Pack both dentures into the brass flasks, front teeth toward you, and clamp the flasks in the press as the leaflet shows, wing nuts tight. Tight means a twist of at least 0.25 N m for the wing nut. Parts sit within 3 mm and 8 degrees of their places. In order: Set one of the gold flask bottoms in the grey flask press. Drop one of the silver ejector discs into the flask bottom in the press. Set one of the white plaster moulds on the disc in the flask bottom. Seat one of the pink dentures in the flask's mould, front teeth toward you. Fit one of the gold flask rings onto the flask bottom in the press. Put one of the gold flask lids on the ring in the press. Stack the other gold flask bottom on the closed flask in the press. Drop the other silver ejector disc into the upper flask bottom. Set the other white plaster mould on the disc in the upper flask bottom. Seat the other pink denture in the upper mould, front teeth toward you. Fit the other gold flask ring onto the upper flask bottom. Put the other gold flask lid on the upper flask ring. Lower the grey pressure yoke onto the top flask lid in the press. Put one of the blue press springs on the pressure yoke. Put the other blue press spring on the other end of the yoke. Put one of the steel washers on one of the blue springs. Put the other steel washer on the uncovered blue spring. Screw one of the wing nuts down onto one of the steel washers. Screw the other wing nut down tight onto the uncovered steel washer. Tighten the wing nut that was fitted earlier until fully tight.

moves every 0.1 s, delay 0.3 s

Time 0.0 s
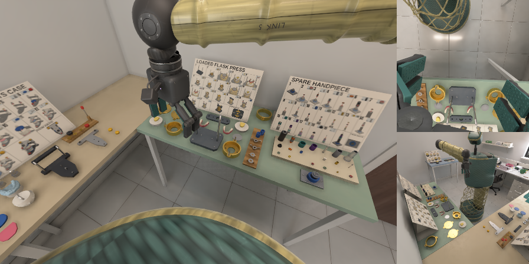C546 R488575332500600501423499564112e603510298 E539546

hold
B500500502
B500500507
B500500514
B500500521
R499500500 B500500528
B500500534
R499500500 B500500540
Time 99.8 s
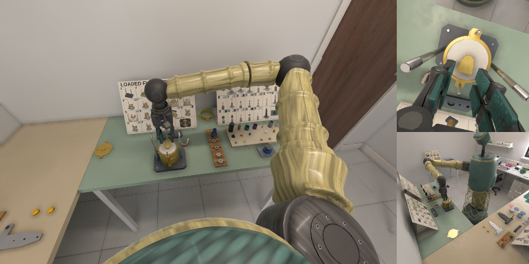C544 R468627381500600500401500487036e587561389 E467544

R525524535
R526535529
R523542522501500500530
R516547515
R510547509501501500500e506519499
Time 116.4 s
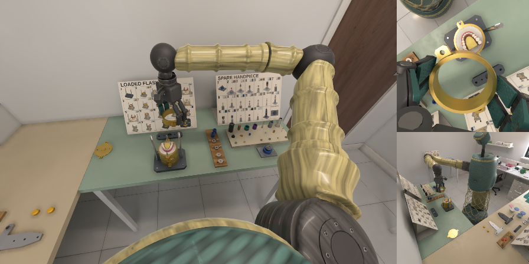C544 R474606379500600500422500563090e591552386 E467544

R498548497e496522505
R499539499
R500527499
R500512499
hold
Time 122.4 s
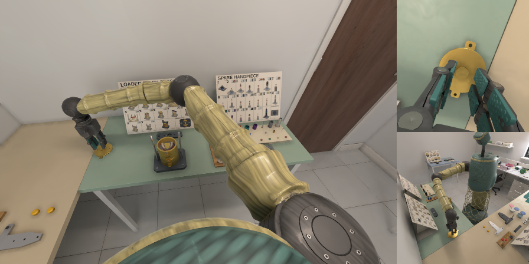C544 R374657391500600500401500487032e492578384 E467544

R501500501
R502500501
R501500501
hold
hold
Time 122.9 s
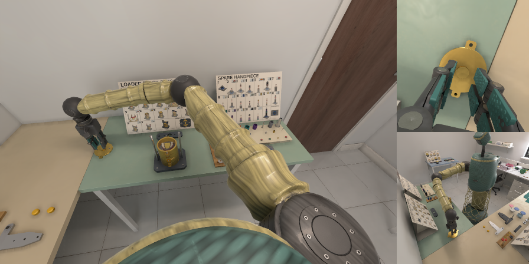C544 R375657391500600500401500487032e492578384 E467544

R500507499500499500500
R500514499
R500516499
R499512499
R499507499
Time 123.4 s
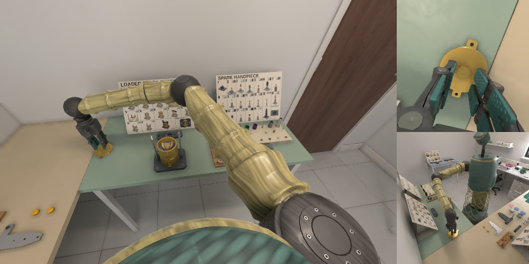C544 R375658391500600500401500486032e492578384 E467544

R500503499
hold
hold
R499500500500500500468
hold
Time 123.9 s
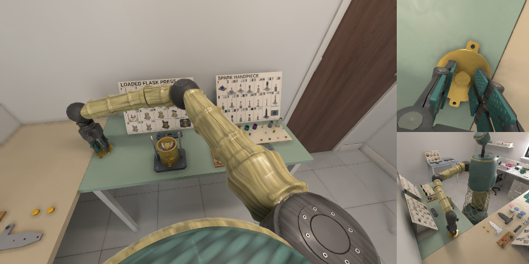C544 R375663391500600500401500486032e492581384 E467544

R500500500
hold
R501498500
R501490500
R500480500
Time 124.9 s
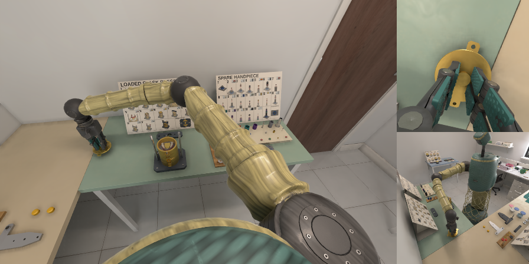C544 R375657391500600500401500486021e492577384 E467544

hold
R500498499
hold
R499498499
R499498498
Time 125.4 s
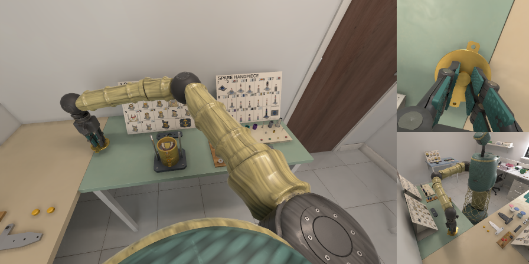C544 R375652391500600500401500486021e493575384 E467544

hold
hold
hold
R507491498e509500504
R515483497e516493507
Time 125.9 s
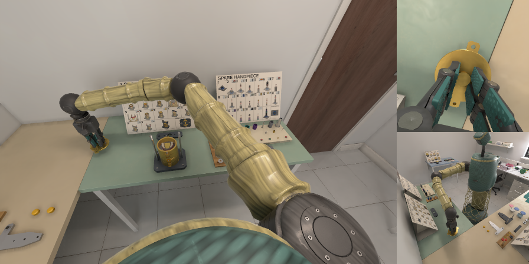C544 R375652391500600500401500486021e492575384 E467544

R525473495
R533467494
R537463494
R539462494
R540463493
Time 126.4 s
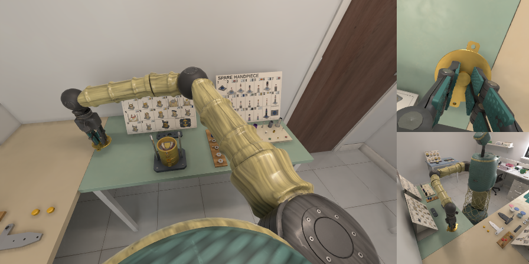C544 R384642388499600501401500486021e503569388 E467544

R541464493
R542465493
R543466493e542487505
R544467493e542487503
R545469492e542485501
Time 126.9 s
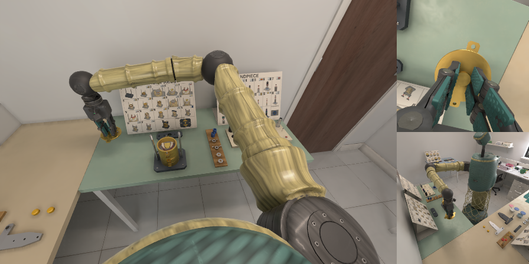C544 R406624385499600501401499486021e525558392 E467544

R546471491e544487500
R546473491
R548477491
R550481491
R551486490
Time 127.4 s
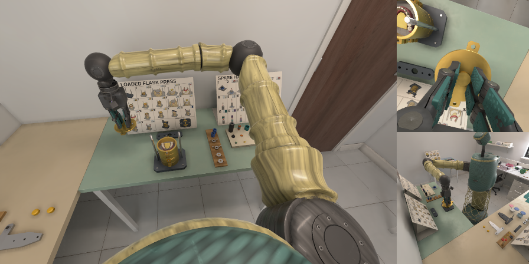C544 R430608380499600501401499486021e549551393 E467544

R552492489
R550501488
R548510490e547513492
R537522492e537520495
R524533495e524519497
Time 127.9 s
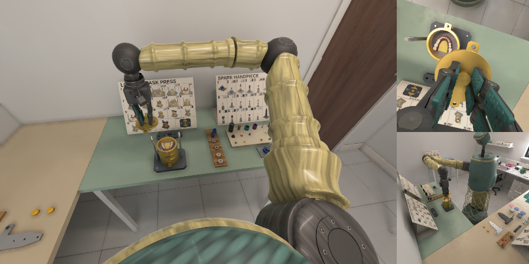C544 R454603375499600501401499486021e570549391 E467544

R511541497499499500500e511517499
R503543498e505520502
R500535499e500517503
R500524499e499508501
R500511499e498503500
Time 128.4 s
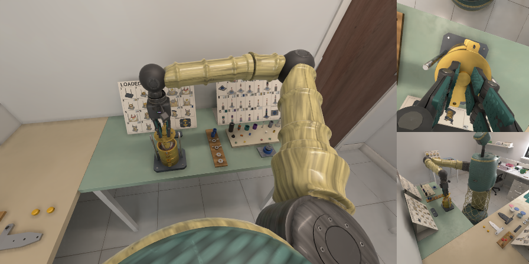C544 R468619372499600500401499485021e587558388 E467544

hold
R499498499
hold
hold
hold
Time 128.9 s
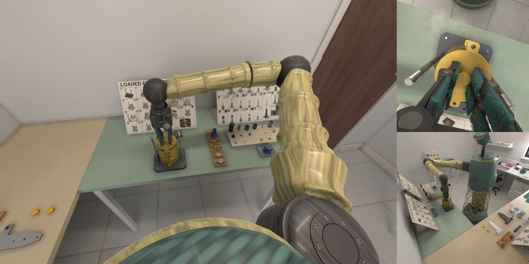C544 R468628372499600500401499485021e587563389 E467544

R500501500
R499503500
R499505499
R500505499
hold
R499500499500500500500
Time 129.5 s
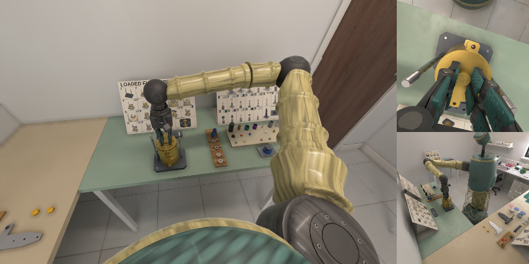C544 R468629372499600500401499485021e586563389 E467544

hold
hold
R499500500500500500514
R500500500500500500508
hold
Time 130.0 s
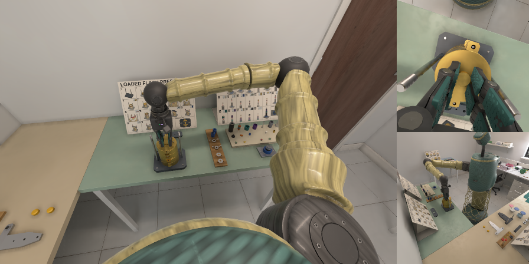C544 R468631372499600500401499486021e586564389 E467544

R500500499
hold
hold
R500490500
R500480503500501500531
R499471512500507500500
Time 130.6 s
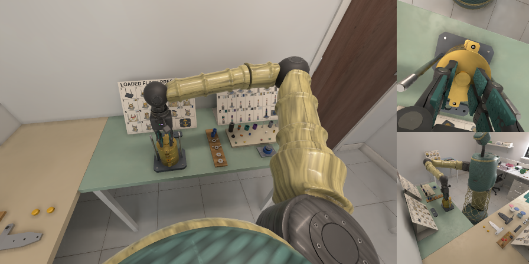C544 R468631372499600500401499486029e586564389 E467544

R497469522500515500500
R496475534500522500500e499493499
R495487540500527499500e497498501
R495503542500529499500
R494516540501530500500
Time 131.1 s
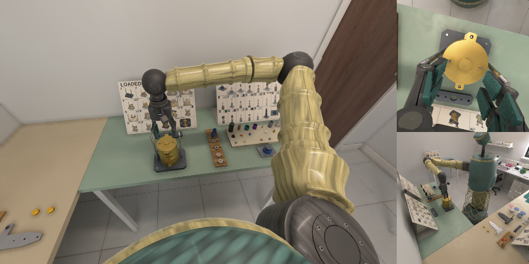C544 R467619379499600500400499501060e587558388 E467544

R494525535501531500500
R494530530501531500500
R494534527501531500500e490515505
R495536526501531500500
R495539523501531500500
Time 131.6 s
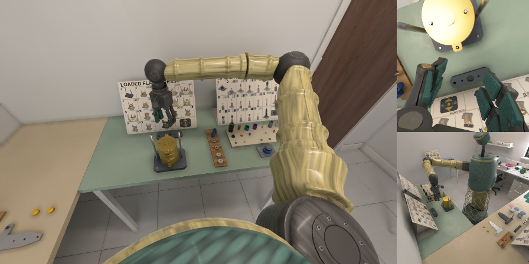C544 R465623399500600499412500548060e584560389 E467544

R495541521501530500500
R496542518501529500500
R497542515501527500500
R497534508500521501500
R499524502500513501500
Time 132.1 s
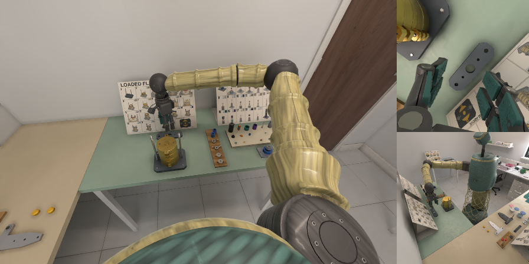C544 R462645413500600500458501591060e577569392 E467544

R500512500501507500500
R499504499501502500500
hold
hold
R500507499e501506500
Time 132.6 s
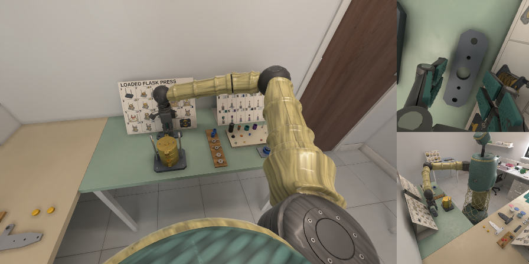C544 R462658417500600499484501599060e575573393 E467544

R501515500e501509500
R501517500e499509501
R500512500
R499507499
hold
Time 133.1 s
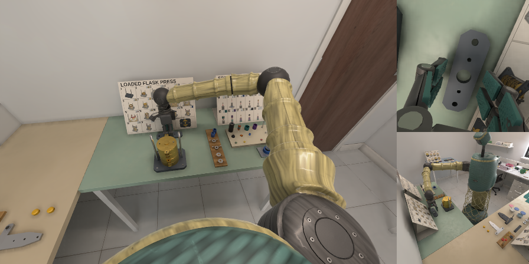C544 R462661417500600500484500599060e575574393 E467544

R500500500
R500500500500500500460
R500499499500500500460
R499499499500500500460
R500500499500500500460
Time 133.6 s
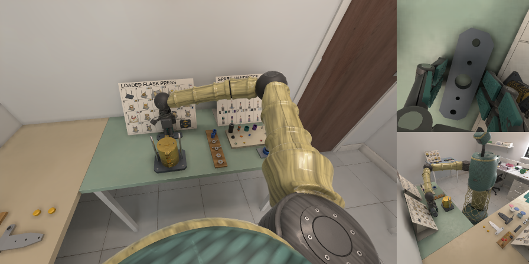C544 R462667417500600500484500599060e575578393 E467544

R499498500500499500490
R499490500500499500490
R500479500501500500490
R500471499
R500470499
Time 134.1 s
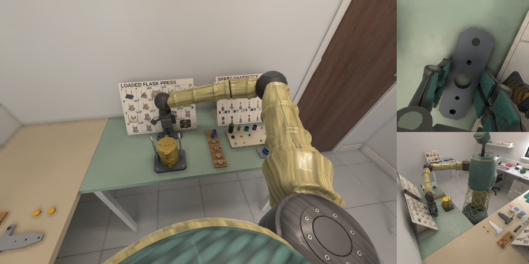C544 R462667417500600499483501599048e575577393 E467544

R499480500
hold
R500499499
hold
R500497498
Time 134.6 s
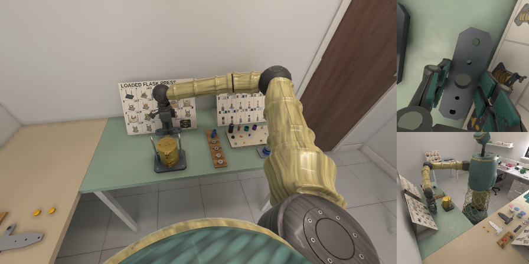C544 R462655417500600500484500599048e576573393 E467544

R500490494
R501482490
R502471483
R503463477499501499500
R503458474
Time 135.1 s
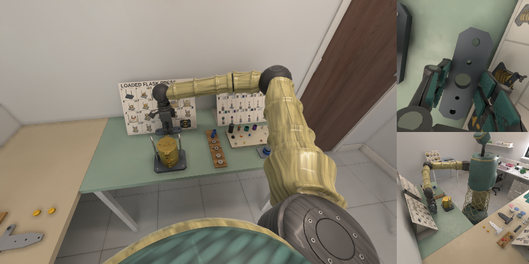C544 R462653415500600500484500599048e577571392 E467544

R503456473e509485496
R504456473499501500500
R505457471
R504458469499501499500
R504461466
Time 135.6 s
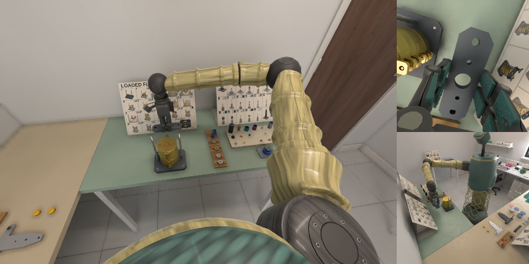C544 R463636404500600500484500599048e581564391 E467544

R505467463
R506473460e505490497
R506485461e504496498
R505498466
R503508477
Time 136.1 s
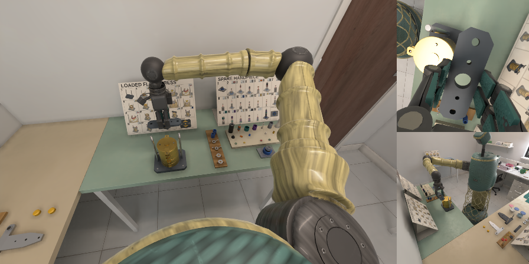C544 R466616387501600499486501599048e585555388 E467544

R501510488
R500508496
R500502499
hold
hold
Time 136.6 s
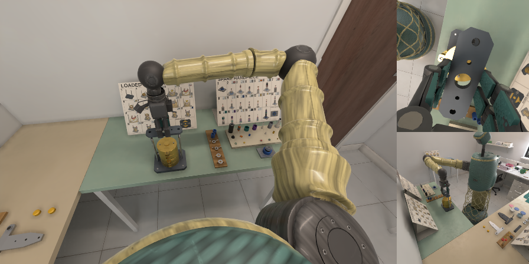C544 R468615373501600499486501599048e586555388 E467544

R499501499501500500500
R499505498501500501500
R499509498
R499511499
R499516499
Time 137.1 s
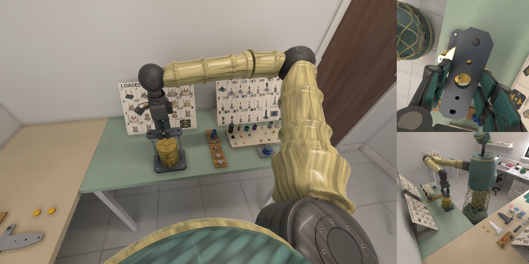C544 R468617372500600499486501599048e586555388 E467544

R499520500
R499521499
R499521499e498512503
R499517499
R499511499
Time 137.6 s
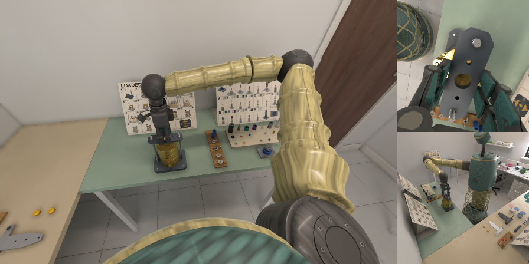C544 R468626372500600499486501599048e586558388 E467544

R499504499
R499500499
hold
hold
R499501499500500501514
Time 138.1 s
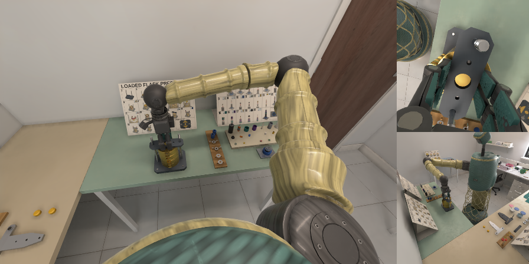C544 R468634372501600500486501599048e585563389 E467544

R500501499500500501507
hold
hold
hold
hold
R500489500
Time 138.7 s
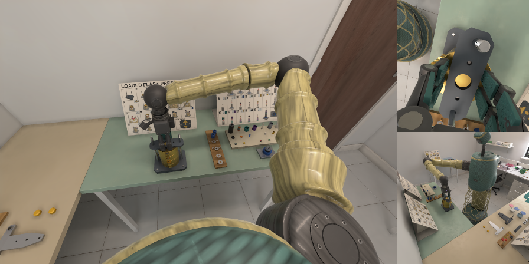C544 R468634372500600500486500599055e585563389 E467544

R502477501
R509466504
R519462508
R532467514e535496486
R541477519500499499479e543504482
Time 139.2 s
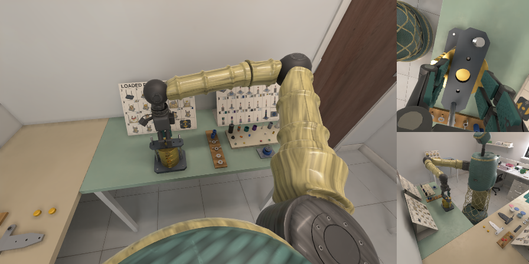C544 R469627373500600500486500599055e586561389 E467544

R545491526500494499500e545511481
R544503530500488500500
R542512532500483500500
R540520533500479499500
R538523534500476499500
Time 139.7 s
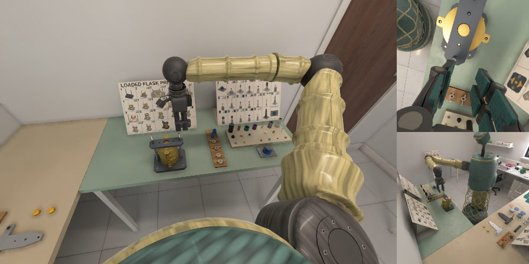C544 R490615384499600500477500597034e610561378 E467544

R536525534501475500500
R535527534501475500500
R533528534501475499500
R531530533501475499500
R530532532501476500500e514514490
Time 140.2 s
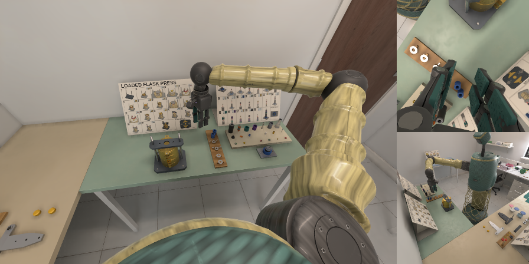C544 R509626400499600499442500581034e623568371 E467544

R528534529500477500500e511514492
R524536525500480500500
R515531516501485500500
R507523508501491500500
R502512502501496500500
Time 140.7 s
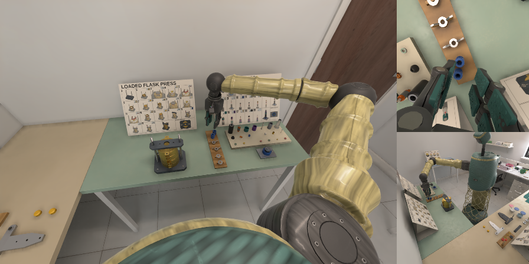C544 R526646419500600499411500545034e632576364 E467544

hold
R499500499501500500500
hold
R499501500
R499511500
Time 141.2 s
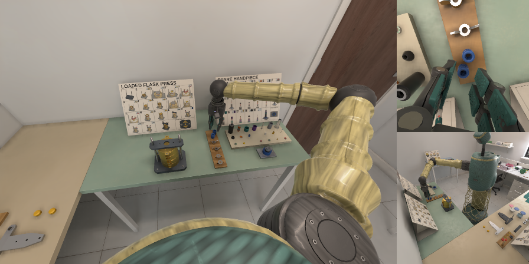C544 R529653421500600500407500538034e632577364 E467544

R499522499
R500524499
R499519499
R499511499
hold
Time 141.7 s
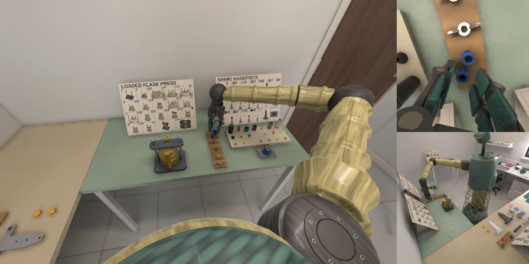C544 R529659421500600500407500538034e632578365 E467544

R501500499
R500499499500500500466
hold
hold
R500500500
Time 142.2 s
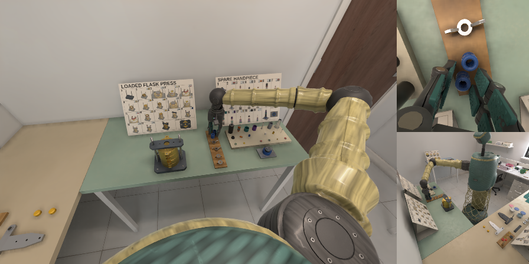C544 R529663421500600500407500538033e631579365 E467544

R500498500
R500490500
R500480499
R500473499
R500473500
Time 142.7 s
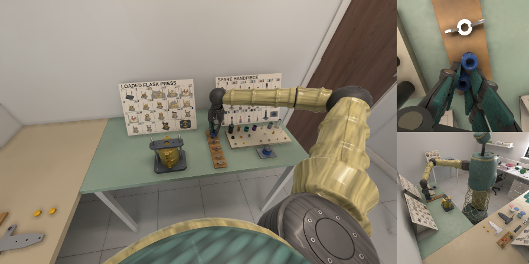C544 R529663421500600500407500538018e631579365 E467544

R499483500
hold
hold
hold
R494492496
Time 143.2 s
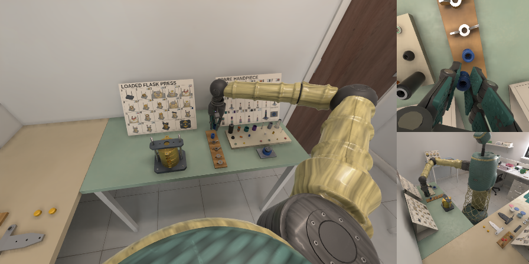C544 R529652421500600500407500538018e633577364 E467544

R487484491500499500500
R478475486500497500500
R472469482500495499500
R468465479500493499500
R466465478500492500500e482491513
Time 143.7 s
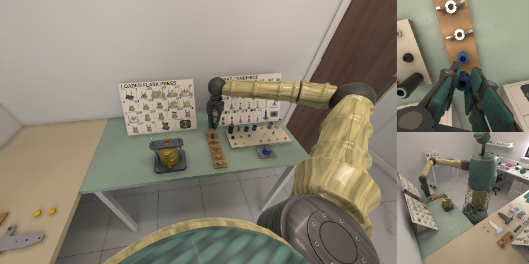C544 R524646417500600500407500536018e631575365 E467544

R465466478500492500500e480491514
R465467477499492500500
R464468476499492500500
R463470475500492500500
R462472475500491500500
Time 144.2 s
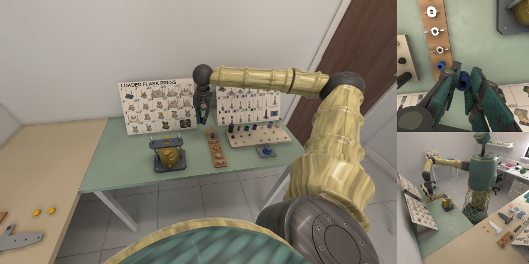C544 R508628407500600501403500524018e623569371 E467544

R461474475499491500500e468486516
R460477473499491500500e466487516
R460480472500491500500
R460484471500492501500
R459487470500492501500
